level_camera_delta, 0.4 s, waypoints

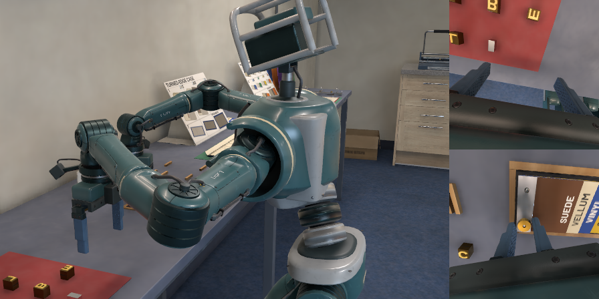R -265 521 1416, 1 100 0, 100 -1 -7, 27. L -251 442 959, 0 100 0, 38 0 93, 109. Base. Camera 557, 0 26 97, 100 0 0

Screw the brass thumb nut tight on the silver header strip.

R500501500499389499500 L500500500 B500500500
